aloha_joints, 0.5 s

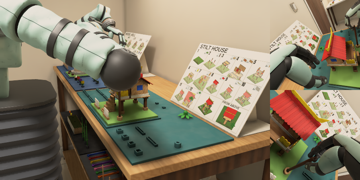R joints 53 44 -60 137 74 -130 132, 379 -98 157, 3 1 -100, 100 -1 3, 10, tips 13 27 104, 20 50 106, 5 49 105. L joints 41 48 -14 103 117 -97 23, 468 177 241, -18 -26 -95, -61 78 -10, 30, tips 12 -18 105, 18 -61 105, 4 -60 106. Torso joints 303. Base. Camera 77 -902 388, 40 87 -28, 91 -41 0
[0.711, 0.845, -0.253, 1.806, 2.042, -1.688, 0.408, 0.37, 0.012, -0.018, 0.105, 0.018, -0.061, 0.105, 0.004, -0.060, 0.106, 0.920, 0.769, -1.044, 2.386, 1.291, -2.265, 2.309, 0.12, 0.013, 0.027, 0.104, 0.020, 0.050, 0.106, 0.005, 0.049, 0.105, 0.303, 0.000, 0.000, 0.000]

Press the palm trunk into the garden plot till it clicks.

[0.711, 0.845, -0.252, 1.807, 2.042, -1.688, 0.408, 0.37, 0.013, -0.019, 0.105, 0.018, -0.060, 0.105, 0.004, -0.060, 0.106, 0.920, 0.769, -1.044, 2.386, 1.291, -2.266, 2.310, 0.00, 0.013, 0.035, 0.104, 0.020, 0.047, 0.105, 0.005, 0.045, 0.105, 0.303, 0.000, 0.000, 0.000]
